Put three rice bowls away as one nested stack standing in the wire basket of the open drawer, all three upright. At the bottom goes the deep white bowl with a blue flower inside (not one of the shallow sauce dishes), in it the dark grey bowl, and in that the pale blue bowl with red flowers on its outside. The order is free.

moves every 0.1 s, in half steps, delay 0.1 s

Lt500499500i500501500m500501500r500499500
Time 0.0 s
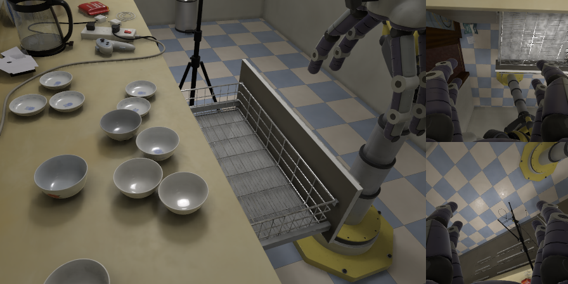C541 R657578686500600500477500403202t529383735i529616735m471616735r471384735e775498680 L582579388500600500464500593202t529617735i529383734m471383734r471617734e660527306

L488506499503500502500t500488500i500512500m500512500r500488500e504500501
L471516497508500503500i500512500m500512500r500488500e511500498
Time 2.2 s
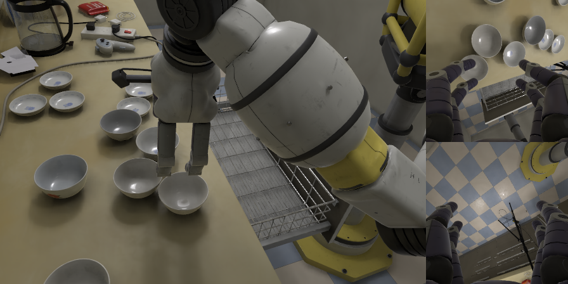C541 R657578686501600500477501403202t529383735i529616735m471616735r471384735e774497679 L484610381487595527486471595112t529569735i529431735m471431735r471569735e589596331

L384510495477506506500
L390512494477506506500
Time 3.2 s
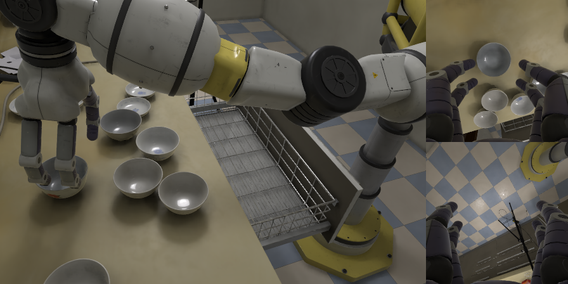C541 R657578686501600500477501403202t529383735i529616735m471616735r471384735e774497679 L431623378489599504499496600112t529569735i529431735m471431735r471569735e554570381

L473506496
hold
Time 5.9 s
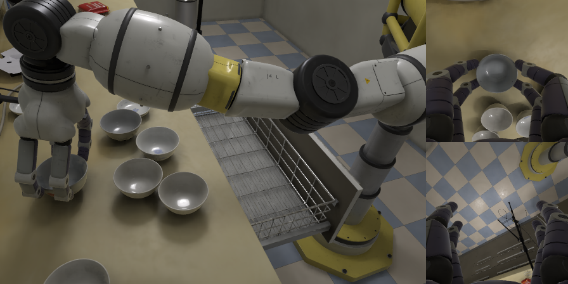C541 R657578686500600500477500403202t529383735i529616735m471616735r471384735e775498680 L427633377485599500498500600091t530558734i529441734m471443734r471556734e555575379

L511426522500512500500
L518434541500520500500
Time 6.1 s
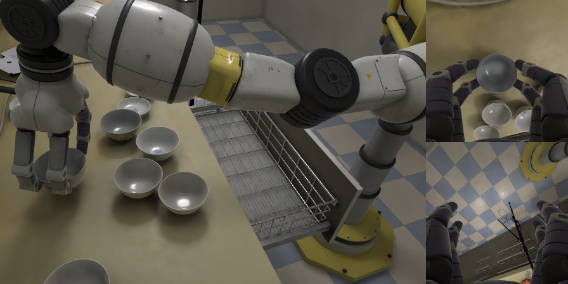C541 R657578686500600500477500403202t529383735i529616735m471616735r471384735e775498680 L428626378485599501501500600091t530558734i529441734m471443734r471556734e555572379

L526456557498528499500
L528480568499534497500e504524488
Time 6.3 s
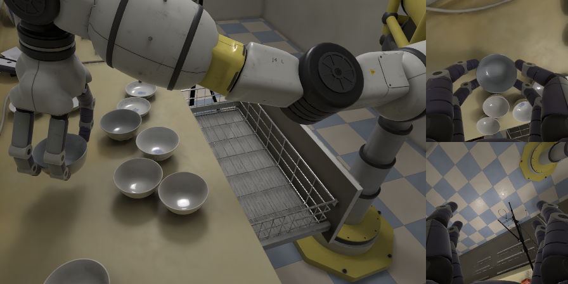C541 R657578686500600500477500403202t529383735i529616735m471616735r471384735e775498680 L430619383484599501509500600091t530558734i529441734m471443734r471556734e556573376

L530494572501536498500
L530502572502536497500
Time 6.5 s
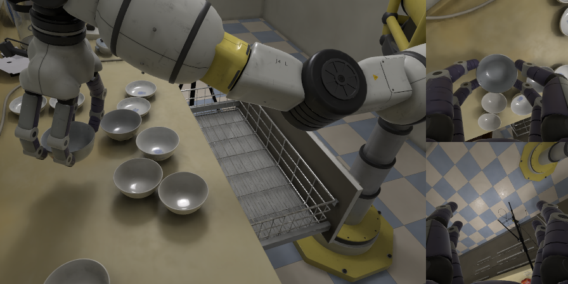C541 R657578686500600500477500403202t529383735i529616735m471616735r471384735e775498680 L433617391484599502522501597091t530558734i529441734m471443734r471556734e557577374

L532502570503536495500
L530502572503536495500
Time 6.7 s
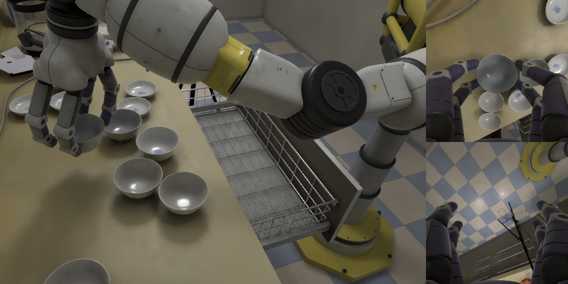C541 R657578686500600500477500403202t529383735i529616735m471616735r471384735e775498680 L437617398484599503535502594091t530558734i529441734m471443734r471556734e557579373

L529502574503536495500
L530502572503536495500
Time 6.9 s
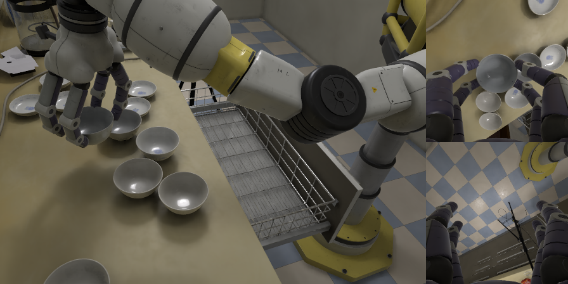C541 R657578686500600500477500403202t529383735i529616735m471616735r471384735e775498680 L440617406485599505547502588091t530558734i529441734m471443734r471556734e557580373

L530500572502536497500
L530502569504534498500
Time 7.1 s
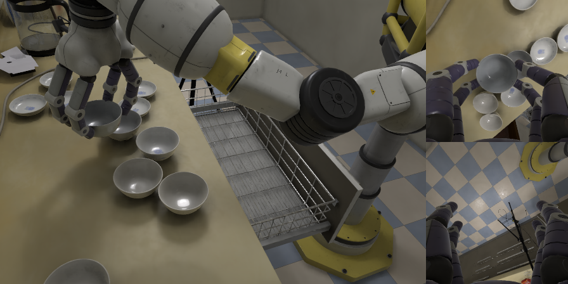C541 R657578686500600500477500403202t529383735i529616735m471616735r471384735e775498680 L443617414487599507558502581091t530558734i529441734m471443734r471556734e557582373

L528502565504532498500e496494502
L520502548502524497500e499490502
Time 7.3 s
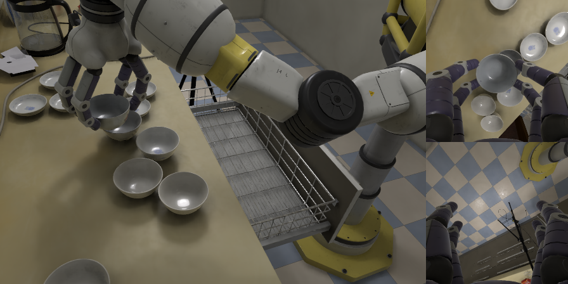C541 R657578686500600500477500403202t529383735i529616735m471616735r471384735e775498680 L447617421487599509568502573091t530558734i529441734m471443734r471556734e557582373

L513500533502516497500
L507500517505510496500
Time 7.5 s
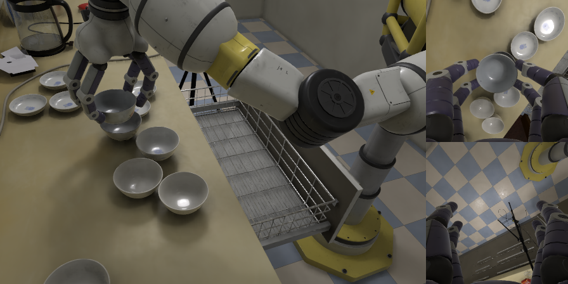C541 R657578686500600500477500403202t529383735i529616735m471616735r471384735e775498680 L449618426488599509574502568091t530558734i529441734m471443734r471556734e557581373

hold
hold
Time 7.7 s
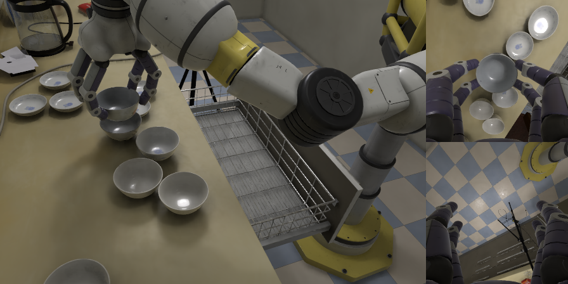C541 R657578686500600500477500403202t529383735i529616735m471616735r471384735e775498680 L449618427489599510575501566091t530558734i529441734m471443734r471556734e557581374

hold
L502510501
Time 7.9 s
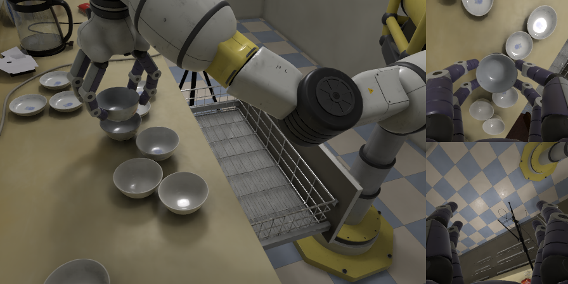C541 R657578686500600500477500403202t529383735i529616735m471616735r471384735e775498680 L449618427490599512576500565091t530558734i529441734m471443734r471556734e557581374

L500524500
L501538498
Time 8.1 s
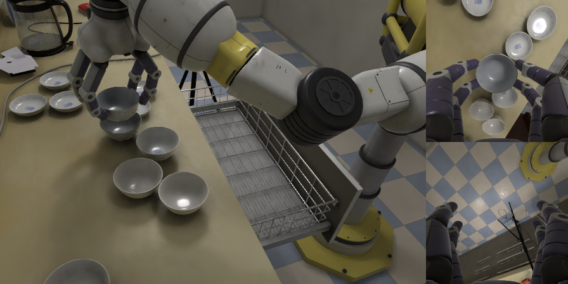C541 R657578686500600500477500403202t529383735i529616735m471616735r471384735e775498680 L449618427490599512576500565091t530558734i529441734m471443734r471556734e557582374

L501544498
L501540498
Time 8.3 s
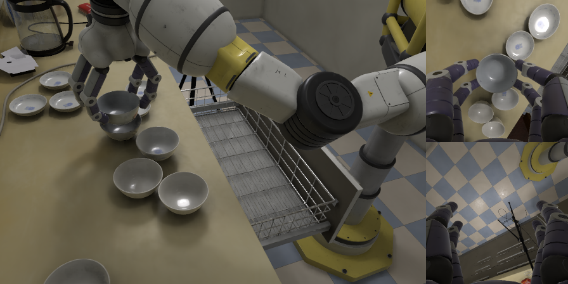C541 R657578686500600500477500403202t529383735i529616735m471616735r471384735e775498680 L449622427490599511575500566091t530558734i529441734m471443734r471556734e557583373

L498530499
L500524500
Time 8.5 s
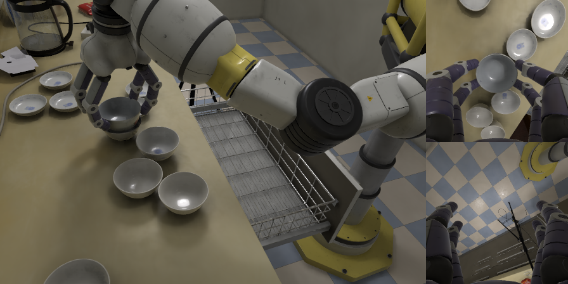C541 R657578686500600500477500403202t529383735i529616735m471616735r471384735e775498680 L449628427490599511575500566091t530558734i529441734m471443734r471556734e558587372

L500520500t500491499i500513499m500512499r500488499
L500512500t500497500i500504500m500504500r500496500
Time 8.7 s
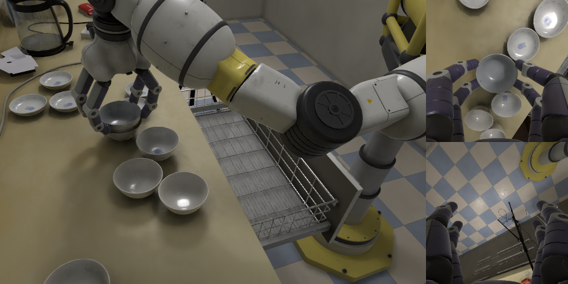C541 R657578686500600500477500403202t529383735i529616735m471616735r471384735e775498680 L449630427490599512576500566091t530558734i529441734m471443734r471556734e559588371

Lt500501500i500499500m500499500r500501500
Lt500503500i500497500m500497500r500503500
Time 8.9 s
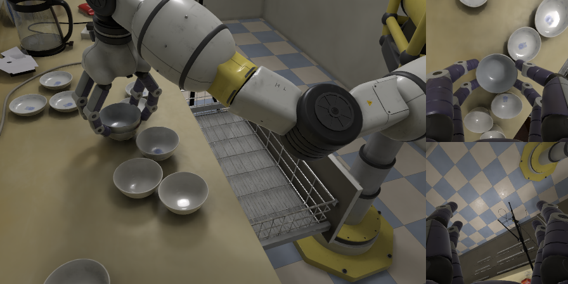C541 R657578686500600500477500403202t529383735i529616735m471616735r471384735e775498680 L449631427490599512575500566092t530558735i529440735m471442734r471557735e559588371

Lt500505500i500495500m500495500r500505500
Lt500508500i500492500m500492500r500510500
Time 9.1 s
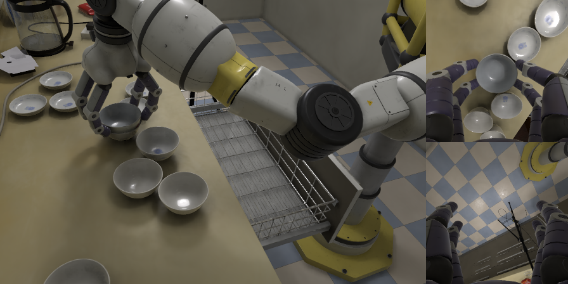C541 R657578686500600500477500403202t529383735i529616735m471616735r471384735e775498680 L449631427490599512575500566096t530560734i529439735m471440734r471558735e559588371

Lt500506500i500495500r500508500
Lt500503500i500498500m500496500r500505500
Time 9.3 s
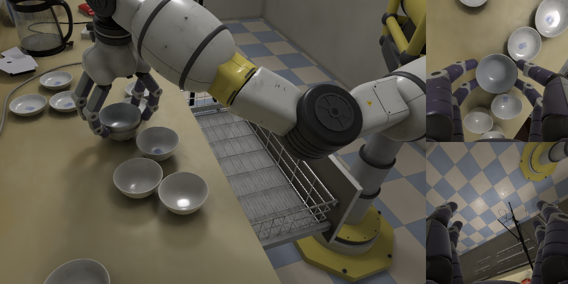C541 R657578686500600500477500403202t529383735i529616735m471616735r471384735e775498680 L449631427490599512576500566106t530565735i529434735m471436734r471564735e559588371

Lm500499500r500501500
hold
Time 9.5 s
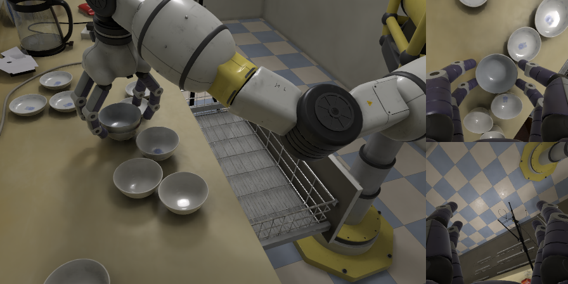C541 R657578686500600500477500403202t529383735i529616735m471616735r471384735e775498680 L449631427490599512576500566108t530567735i529433735m471434734r471566735e559588371

hold
L500504500495500497500
L499510502492500494500
L498516506490500490500
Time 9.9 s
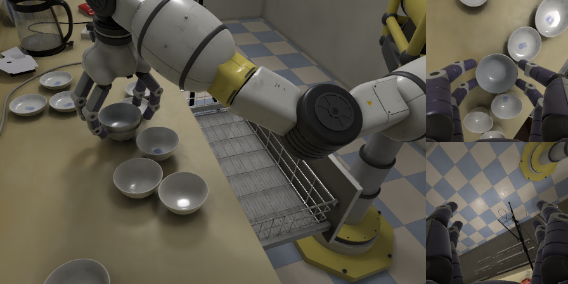C541 R657578686500600500477500403202t529383735i529616735m471616735r471384735e774498680 L449631427491599511575500566108t530567735i529433735m471434734r471566735e558588372

L499518504486500488500t500495500i500505500m500505500r500495500
L498514503485500490500
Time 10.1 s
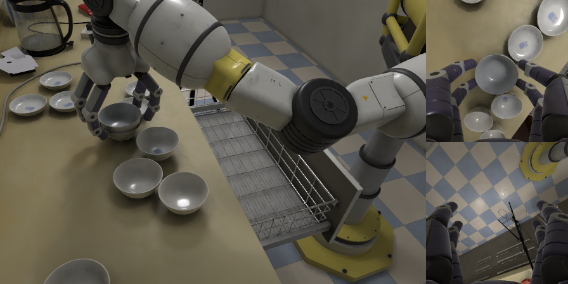C541 R657578686500600500477500403202t529383735i529616735m471616735r471384735e774498680 L449634427495600507576499565108t530567735i529433735m471434734r471566735e556586378

L498510503488500492500t500495500i500505500m500505500r500495500
L499504502t500495500i500505500m500505500r500495500
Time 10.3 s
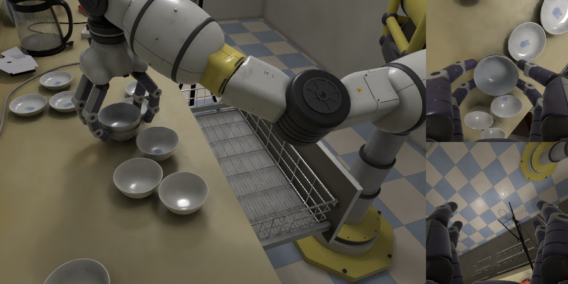C541 R657578686500600500477500403202t529383735i529616735m471616735r471384735e774498679 L449635427499600502576499565100t530562735i529437735m471438734r471562735e554584382

L500502500t500495500i500505500m500505500r500495500
Lt500495500i500505500m500499500r500495500
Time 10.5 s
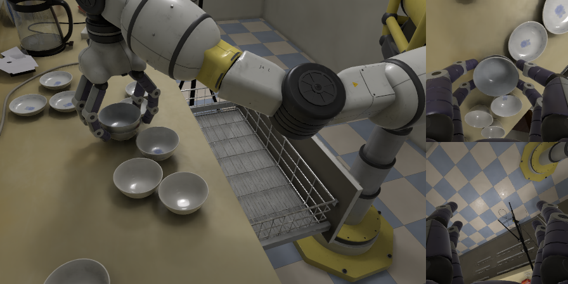C541 R657578686500600500477500403202t529383735i529616735m471616735r471384735e774498680 L449635427500600501576499565094t530560735i529439735m471439735r471560735e554584383

Lt500495500i500501500m500499500r500495500
Lt499500500r500499500
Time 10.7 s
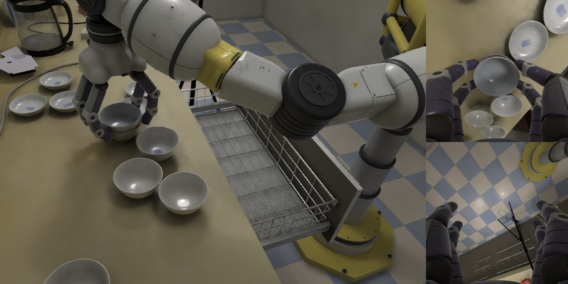C541 R657578686500600500477500403202t529383735i529616735m471616735r471384735e775498680 L449636427500600500576500565091t530557735i529441735m471439735r471558735e554584383

Lt500496499i500508499m500509499r500493499
L500500500t500491498i500517497m500517498r500486497
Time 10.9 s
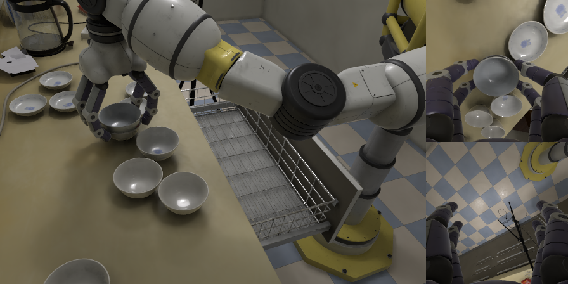C541 R657578686500600500477500403202t529383735i529616735m471616735r471384735e775498680 L449636427500600500576500565089t529556734i529441735m471441734r471556735e554584383

Lt500486498i500522497m500522497r500480497
Lt500487498m500520497r500481497
Lm500519497
L500496500
L500480500
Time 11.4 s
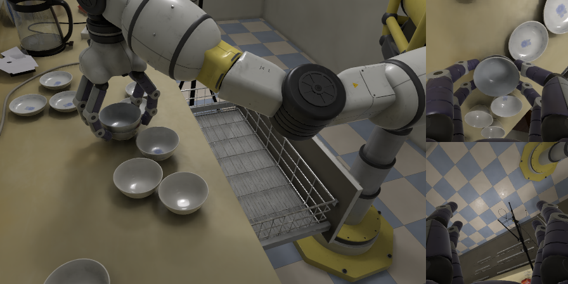C541 R657578686500600500477500403202t529383735i529616735m471616735r471384735e775498680 L449636427500600500576500565086t530555734i529443734m471442734r471555734e554584383

L503456499e497468501
L512430494500506500500e505440482
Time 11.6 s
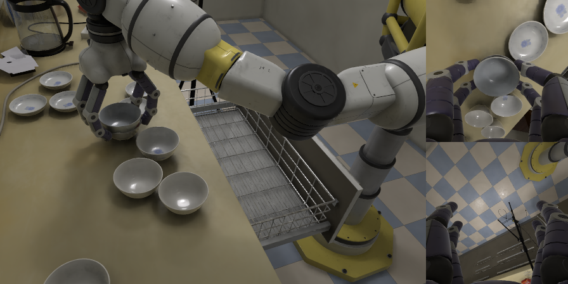C541 R657578686500600500477500403202t529383735i529616735m471616735r471384735e775498680 L449634427500600500576500565086t530555734i529443734m471442734r471555734e554582383

Re502502501 L526418484500514500500e514424461
L545430470500524500500e528432434
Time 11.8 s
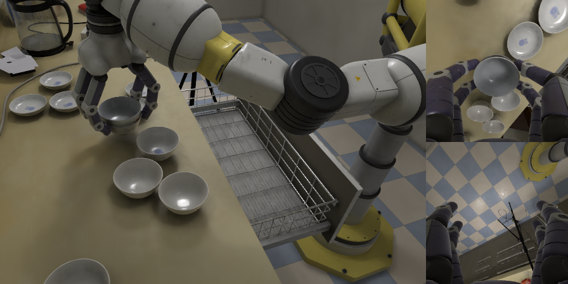C541 R657578686500600500477500403202t529383735i529616735m471616735r471384735e775498680 L451626427500600500578500563086t530555734i529443734m471442734r471555734e555574379

L562454460501532498500e542454415
L571482454502536497500e548480409
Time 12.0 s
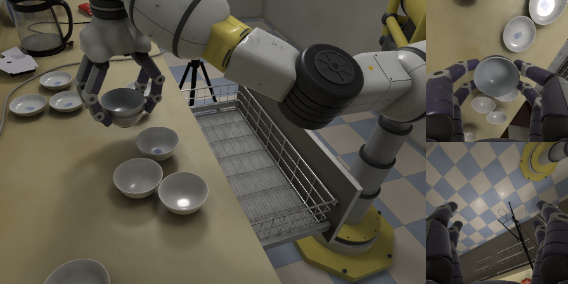C541 R657578686500600500477500403202t529383735i529616735m471616735r471384735e775498680 L456619423499600499583502555086t530555734i529443734m471442734r471555734e559569370

L570496451502538497500e547490414
L568498454503538495500e549488422
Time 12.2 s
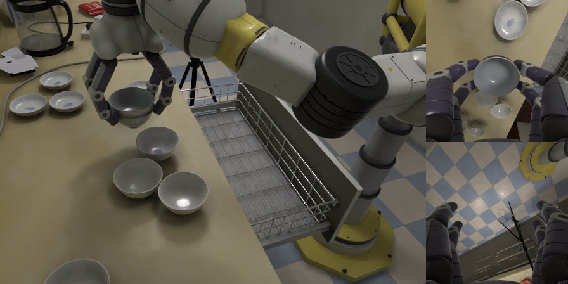C541 R657578686500600499477499403202t529383735i529616735m471616735r471384735e775499680 L463619418498600498590502543086t530555734i529443734m471442734r471555734e564568360

L564498459503534495500e548492431
L552500468503526495500
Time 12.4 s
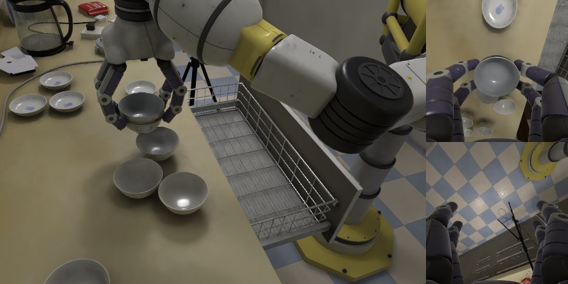C541 R657578686500600500477499403202t529383735i529616735m471616735r471384735e775499680 L470618414498600499595503530086t530555734i529443734m471442734r471555734e569567352

L533498477503518495500
L516498487
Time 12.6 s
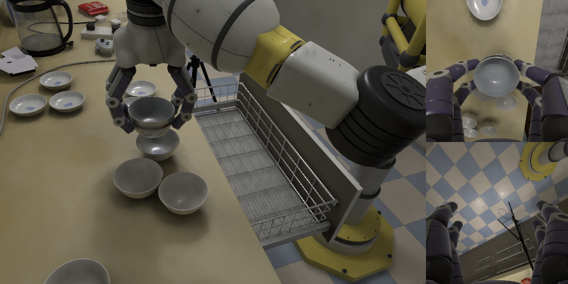C541 R657578686500600500477499403202t529383735i529616735m471616735r471384735e775499680 L475619411497600499598503521086t530555734i529443734m471442734r471555734e572568348

hold
hold
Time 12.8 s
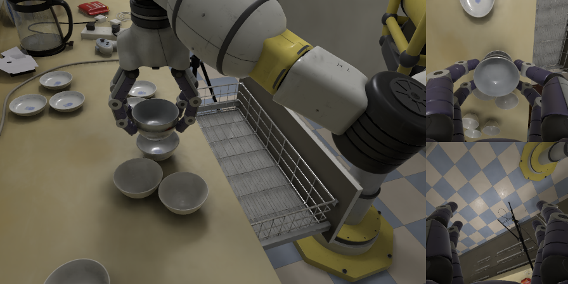C541 R657578686500600500477500403202t529383735i529616735m471616735r471384735e775499680 L477619410498600500598501519086t530555734i529443734m471442734r471555734e572568347

L500500500499500497500
L502500501
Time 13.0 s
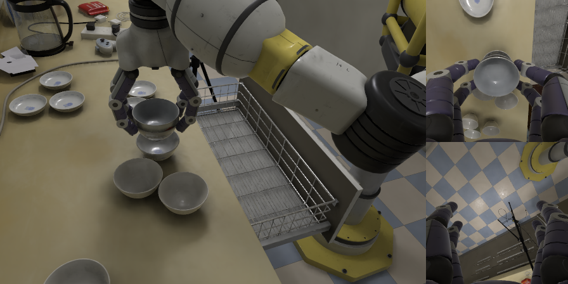C541 R657578686500600500477500403202t529383735i529616735m471616735r471384735e775499680 L476619410500600500598500519086t530555734i529443734m471442734r471555734e572568348

L502510501
L502522501
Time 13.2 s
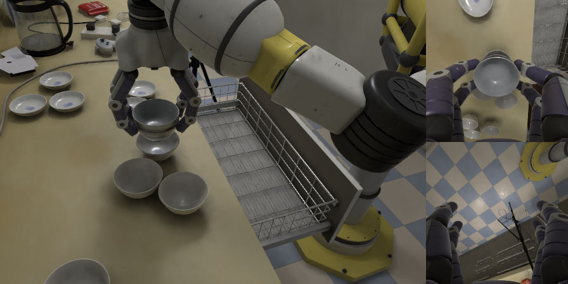C541 R657578686500600500477500403202t529383735i529616735m471616735r471384735e774498680 L477619410500600500598500519086t530555734i529443734m471442734r471555734e572568348

L501538498
L501544498
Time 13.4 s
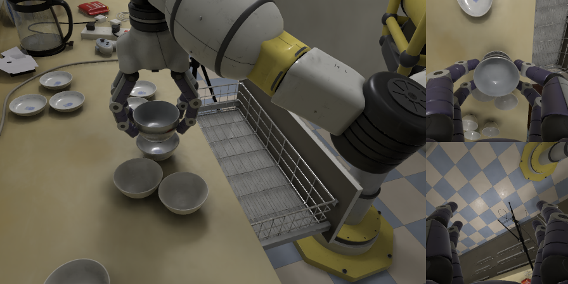C541 R657578686500600500477500403202t529383735i529616735m471616735r471384735e775499680 L477622410500600500598500519086t530555734i529443734m471442734r471555734e572570347

L501542498
L501532498
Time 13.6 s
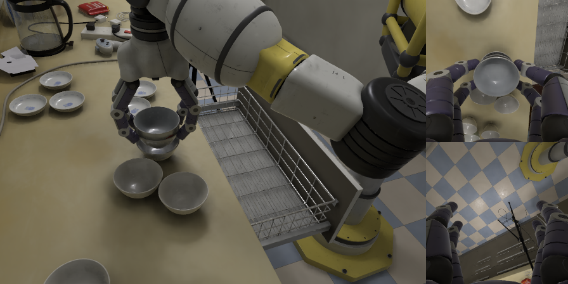C541 R657578686500600500477500403202t529383735i529616735m471616735r471384735e775499680 L477627410500600500598500519086t530555734i529443734m471442734r471555734e573572347

L500524500
L500518500t500491499i500515498m500514498r500486498
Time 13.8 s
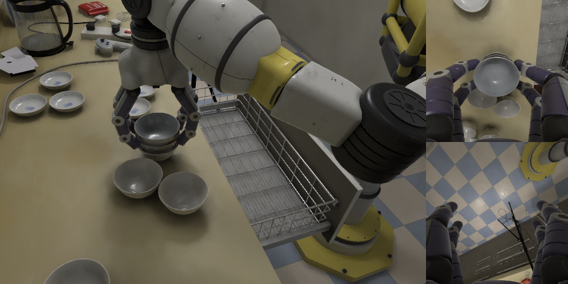C541 R657578686500600500477500403202t529383735i529616735m471616735r471384735e775499680 L477631409500600500598500519086t530555734i529443734m471442734r471555734e573573346

L500510500t500497500i500505500m500505500r500495500
Lt500501500i500499500m500499500r500501500
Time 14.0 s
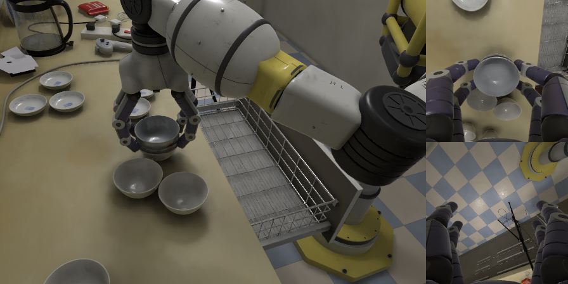C541 R657578686500600500477500403202t529383735i529616735m471616735r471384735e775499680 L477632410500600500598500519087t530555734i529443734m471442734r471556734e573573346

Lt500503500i500497500m500497500r500503500
Lt500505500i500495500m500495500r500505500
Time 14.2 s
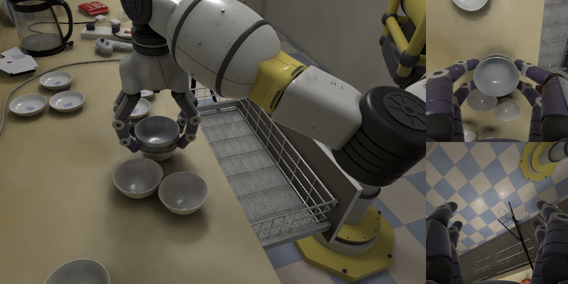C541 R657578686500600500477500403202t529383735i529616735m471616735r471384735e775499680 L477632409500600500598500519091t530557734i529441735m471440734r471558734e573573346

Lt500511500i500491500m500490500r500510500
L502502501t500508500m500492500r500509500
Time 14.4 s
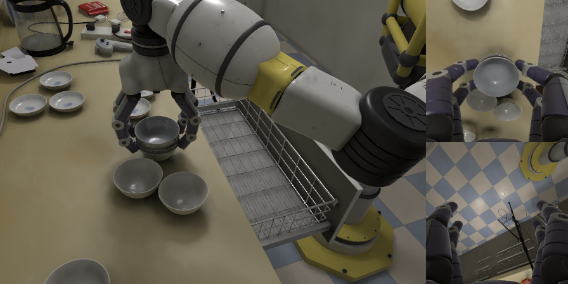C541 R657578686500600500477500403202t529383735i529616735m471616735r471384735e775499680 L477633409500600500598500519096t530560735i529439735m471438734r471560734e573573346

Li500496500m500497500r500505500
Lm500501500
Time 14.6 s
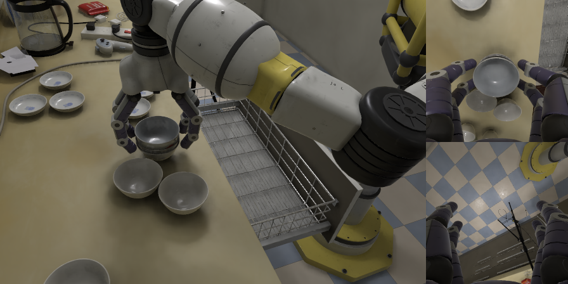C541 R657578686500600500477500403202t529383735i529616735m471616735r471384735e775499680 L477633410500600500598500519108t530566734i529433735m471433735r471567734e573573346

Li500501500
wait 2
L500512500t500495500i500505500m500505500r500495500
L500522500
